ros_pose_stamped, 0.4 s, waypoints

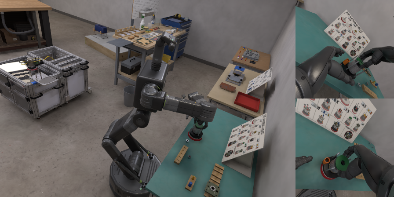R 393 13 937, 0 -1 -100, 84 -54 0, 52, tips 16 12 124, 24 80 125, 7 79 125, -10 43 56, -22 41 51. L 362 112 903, 19 -98 -9, -98 -19 0, 96, tips 15 12 123, 21 -106 124, 4 -106 125, -13 -107 122, -28 -104 102. Base. Camera 105 -1127 1840, -9 82 -56, 97 21 14
right_pose: {position: {x: 0.3928, y: 0.0127, z: 0.9369}, orientation: {x: 0.878, y: 0.478, z: -0.001, w: 0.003}}
right_gripper: {position: 0.0525}
right_thumb: {thumb_x: 0.0156, thumb_y: 0.0123, thumb_z: 0.1242}
right_index: {index_x: 0.0237, index_y: 0.0802, index_z: 0.1249}
right_middle: {middle_x: 0.0065, middle_y: 0.0793, middle_z: 0.1248}
right_ring: {ring_x: -0.0103, ring_y: 0.0430, ring_z: 0.0555}
right_little: {little_x: -0.0221, little_y: 0.0415, little_z: 0.0506}
left_pose: {position: {x: 0.3619, y: 0.1124, z: 0.9032}, orientation: {x: 0.568, y: -0.469, z: 0.522, w: 0.429}}
left_gripper: {position: 0.0960}
left_thumb: {thumb_x: 0.0151, thumb_y: 0.0120, thumb_z: 0.1231}
left_index: {index_x: 0.0211, index_y: -0.1057, index_z: 0.1242}
left_middle: {middle_x: 0.0040, middle_y: -0.1062, middle_z: 0.1253}
left_ring: {ring_x: -0.0125, ring_y: -0.1069, ring_z: 0.1215}
left_little: {little_x: -0.0281, little_y: -0.1044, little_z: 0.1022}
base: {forward: 0.0000, left: 0.0000, turn_left: 0.000}

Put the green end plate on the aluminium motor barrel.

right_pose: {position: {x: 0.3916, y: 0.0128, z: 0.9330}, orientation: {x: 0.878, y: 0.478, z: -0.001, w: 0.003}}
right_gripper: {position: 0.0376}
right_thumb: {thumb_x: 0.0156, thumb_y: 0.0273, thumb_z: 0.1222}
right_index: {index_x: 0.0228, index_y: 0.0724, index_z: 0.1241}
right_middle: {middle_x: 0.0065, middle_y: 0.0724, middle_z: 0.1233}
right_ring: {ring_x: -0.0106, ring_y: 0.0425, ring_z: 0.0560}
right_little: {little_x: -0.0217, little_y: 0.0415, little_z: 0.0507}
left_pose: {position: {x: 0.3620, y: 0.1123, z: 0.9032}, orientation: {x: 0.569, y: -0.469, z: 0.522, w: 0.429}}
base: {forward: 0.0001, left: 0.0000, turn_left: 0.000}
